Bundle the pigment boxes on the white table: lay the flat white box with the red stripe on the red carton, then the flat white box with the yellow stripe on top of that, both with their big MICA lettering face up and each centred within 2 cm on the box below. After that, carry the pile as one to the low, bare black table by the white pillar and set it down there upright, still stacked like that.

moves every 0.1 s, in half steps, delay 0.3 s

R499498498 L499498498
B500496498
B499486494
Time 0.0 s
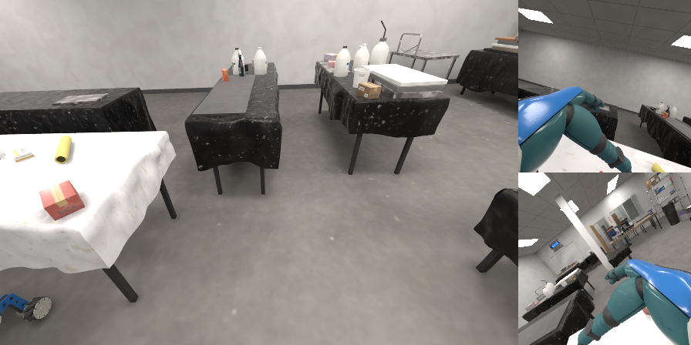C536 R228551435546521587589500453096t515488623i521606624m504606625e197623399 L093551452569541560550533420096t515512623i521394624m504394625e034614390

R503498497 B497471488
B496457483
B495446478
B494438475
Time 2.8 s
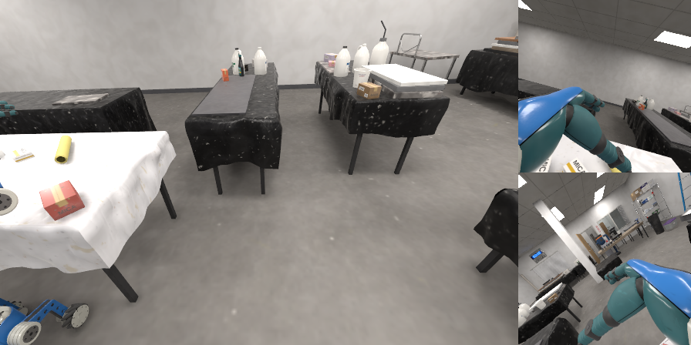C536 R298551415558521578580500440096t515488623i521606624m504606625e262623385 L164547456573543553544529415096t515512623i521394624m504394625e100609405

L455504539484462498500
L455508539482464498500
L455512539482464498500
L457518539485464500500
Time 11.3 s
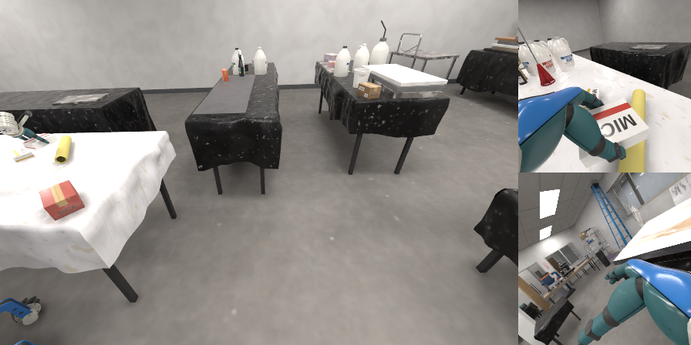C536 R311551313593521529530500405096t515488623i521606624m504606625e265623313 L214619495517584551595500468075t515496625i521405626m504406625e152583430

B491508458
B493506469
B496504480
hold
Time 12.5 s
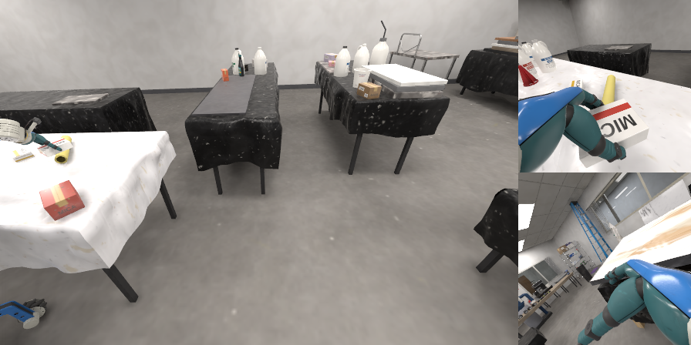C536 R301551279597521508509500400096t515488623i521606624m504606625e254623286 L244619478528584547586500449075t515496625i521405626m504406625e172583426

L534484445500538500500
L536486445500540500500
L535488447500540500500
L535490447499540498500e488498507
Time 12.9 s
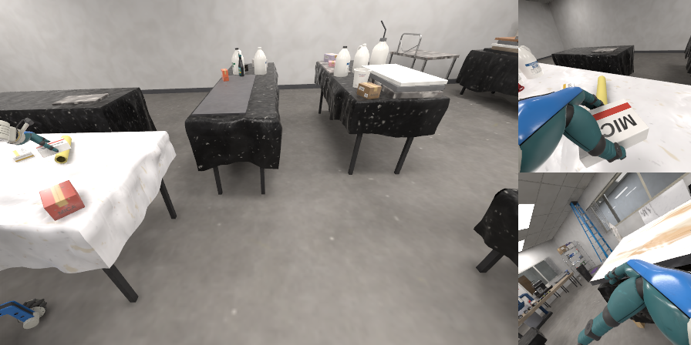C536 R301551279597521509509500400096t515488623i521606624m504606625e254623286 L250616470536584540575500433075t515496625i521405626m504406625e169583428

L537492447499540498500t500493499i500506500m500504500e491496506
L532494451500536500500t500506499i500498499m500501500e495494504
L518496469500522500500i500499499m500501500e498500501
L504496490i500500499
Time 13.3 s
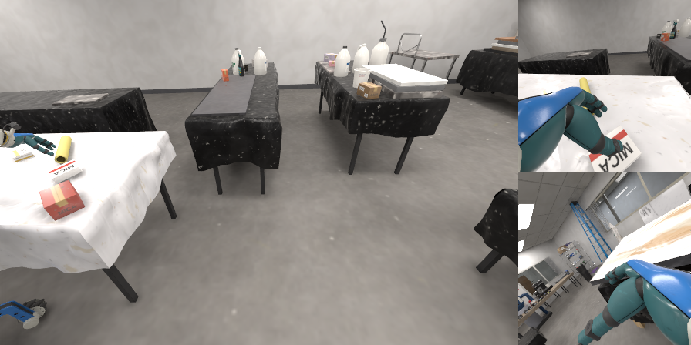C536 R301551279597521509509500400096t515488623i521606624m504606625e254623286 L258615459546584529553500415062t515487626i521409627m504411625e167583429

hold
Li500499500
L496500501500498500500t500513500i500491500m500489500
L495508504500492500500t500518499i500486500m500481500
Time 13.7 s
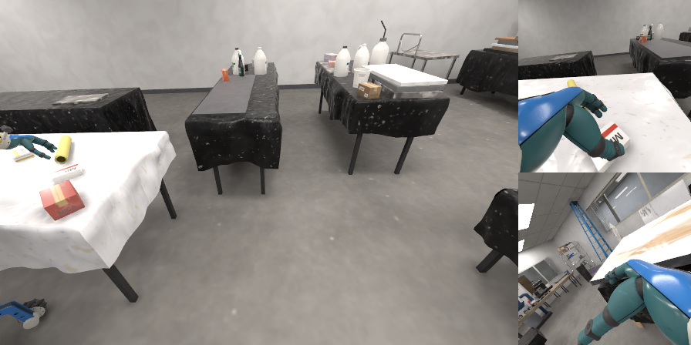C536 R301551279597521509509500400096t515488623i521606624m504606625e254623286 L262614454549584523541500409066t515492625i521410626m504413625e166583430

L493520509500482500500t500516498
L490536517500472500500i500493499
L487550520500466500500i500497499
L487560522500466500500
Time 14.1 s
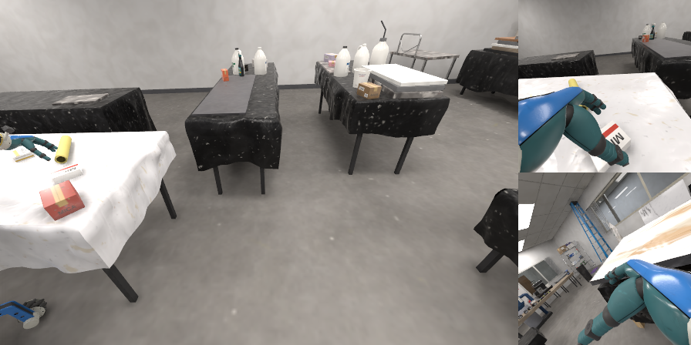C536 R301551279597521509509500400096t515488623i521606624m504606625e254623286 L261616455549584524545500410093t515507624i521399625m504399626e166583430

L488558520502470499500
L492544512502482499500
L495526504500492500500
hold
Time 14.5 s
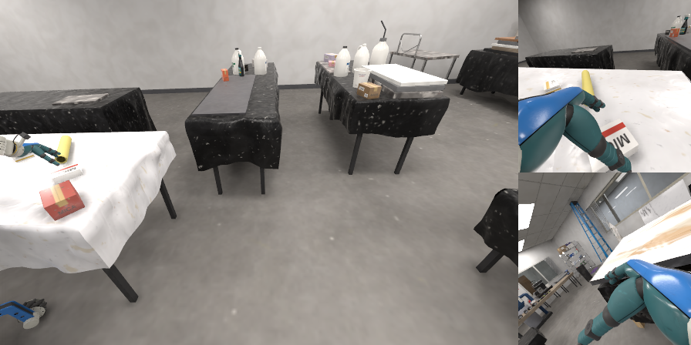C536 R301551279597521509509500400096t515488623i521606624m504606625e254623286 L259626459542584534564500423096t515512623i521397625m504394625e171587425

hold
hold
hold
hold
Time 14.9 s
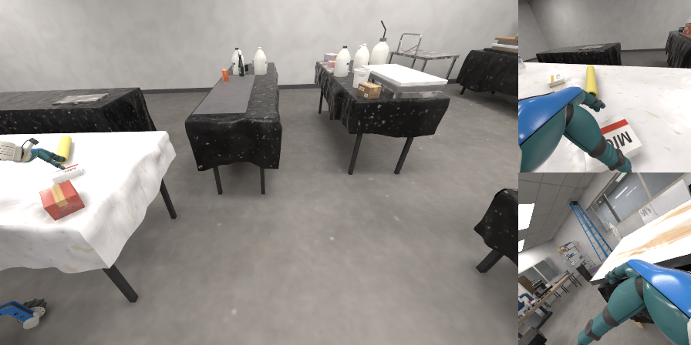C536 R301551279597521509509500400096t515488623i521606624m504606625e254623286 L258632460540584537568500427096t515512623i521398625m504394625e173591422

L496496501
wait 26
L497510499
L495526498t500498501i500499500m500502500e497508497
L493546498e498516494
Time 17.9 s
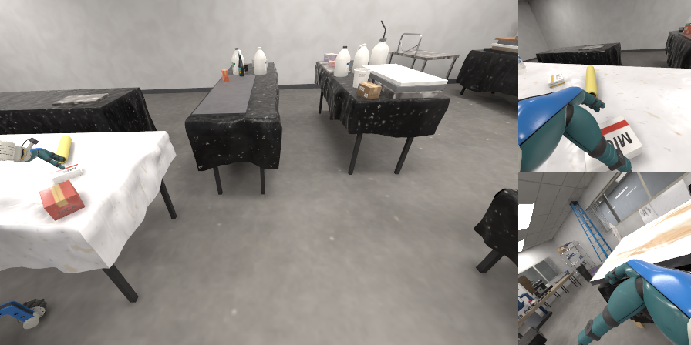C536 R301551279597521509509500400096t515488623i521606624m504606625e254623286 L258632461540584537568500427096t515512623i521397625m504394625e173590423

L491554499e499522492
L495550498
L497536499
L499516498501500497500
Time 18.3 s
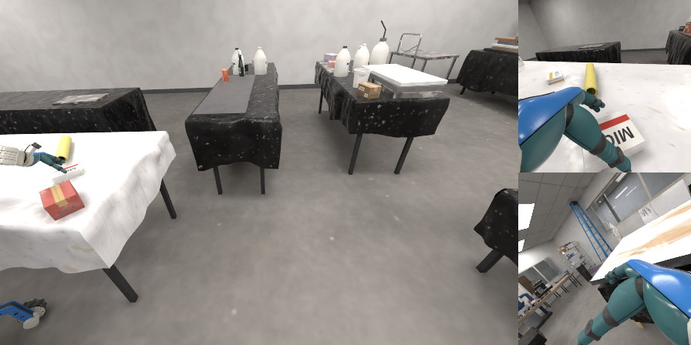C536 R301551279597521509509500400096t515488623i521606624m504606625e254623286 L258638461540584537568500427096t515510624i521396625m504395625e173592422

hold
hold
Lt500494501i500506501m500506500
Lt500488501i500513501m500512500
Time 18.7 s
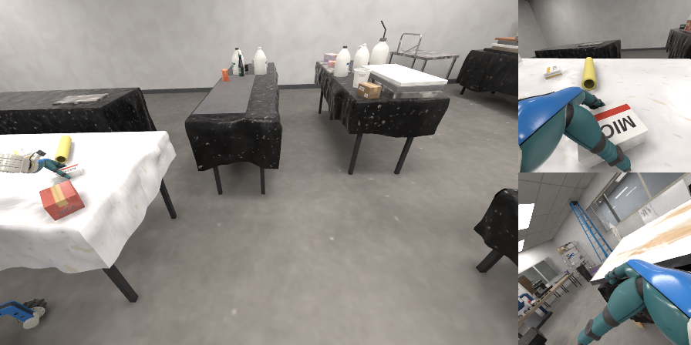C536 R301551279597521509509500400096t515488623i521606624m504606625e254623286 L257645460540584537568500427096t515510624i521396625m504396625e173596421

Lt500488500i500512500m500512500
Lt500490499i500509499m500511500
Lt500501500i500498500m500499500
Lt500495502i500500501m500499500
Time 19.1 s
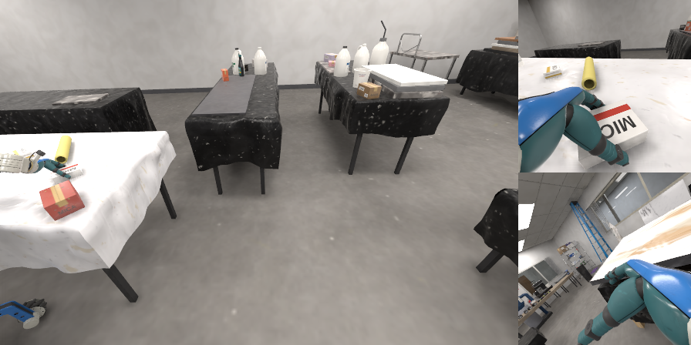C536 R301551279597521509509500400096t515488623i521606624m504606625e254623286 L257645460540584537568500427081t515501625i521406626m504404625e173596421

Lt501489502i500504501m500501500
Lt500489501
L498496501t500490500i500507500m500505500
L498486501
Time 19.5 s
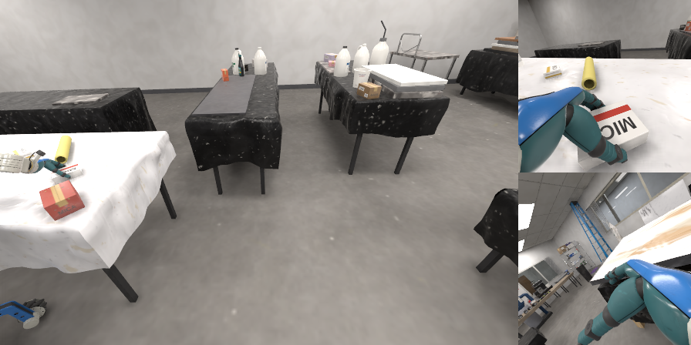C536 R301551279597521509509500400096t515488623i521606624m504606625e254623286 L257645460540584537568500427078t515499625i521407626m504406625e173596421

L497474499t500490500i500508501m500506500
L497452499t501489500
L497440499
L497444499
L497460499
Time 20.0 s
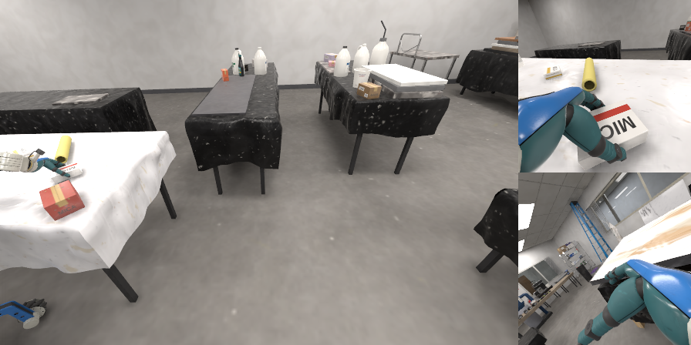C536 R301551279597521509509500400096t515488623i521606624m504606625e254623286 L257643460540584537568500427075t515498625i521408626m504407625e172595421

L497478499
hold
hold
hold
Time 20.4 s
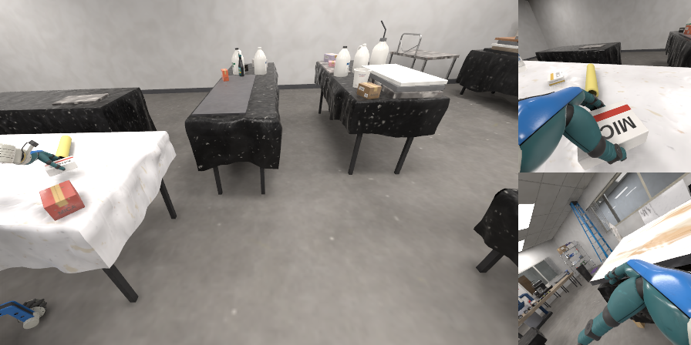C536 R301551279597521509509500400096t515488623i521606624m504606625e254623286 L257634460540584537568500427075t515498625i521408626m504408626e172592423

L500482496500502500500
L503468492500508500500e498484507
L513452478500520500500e494476513
L522450463500530500500e493476514
L529454454500538500500
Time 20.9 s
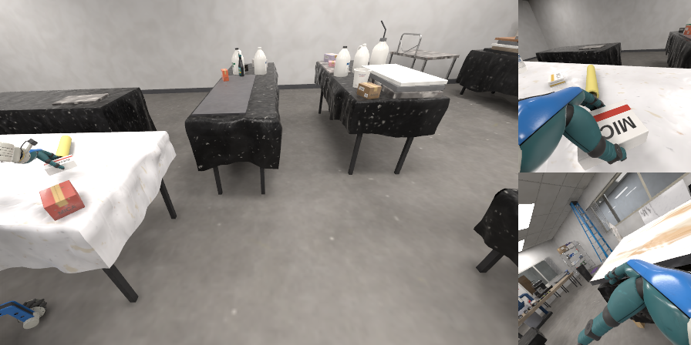C536 R301551279597521509509500400096t515488623i521606624m504606625e254623286 L257632460540584537568500426075t515498625i521408626m504408626e172591423

L531462453500540500500
L531470453500540500500
L531476453500540500500
L531480453500542500500
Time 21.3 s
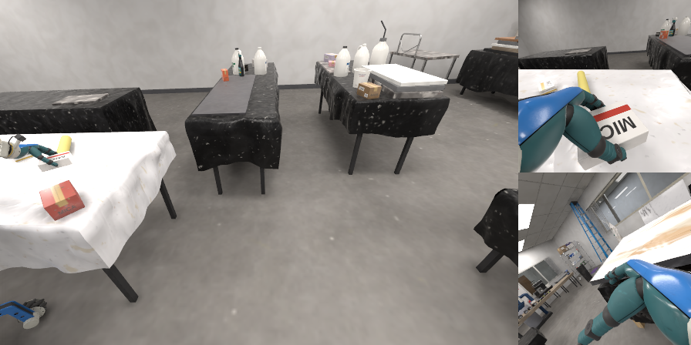C536 R301551279597521509509500400096t515488623i521606624m504606625e254623286 L262623454546584529553500415075t515498625i521408626m504408626e170587426

L532482451500542500500
L530484451500540500500e498488505
L532484451500540500500
L534488454498540501500
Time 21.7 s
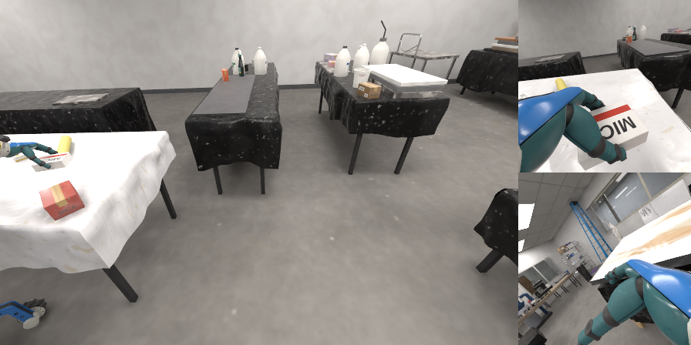C536 R301551279597521509509500400096t515488623i521606624m504606625e254623286 L269618444552584515526500403075t515498625i521408626m504408626e169585428

L533488453497542499500
L533490453499542498500
L533492453500540500500
L535494452500540500500
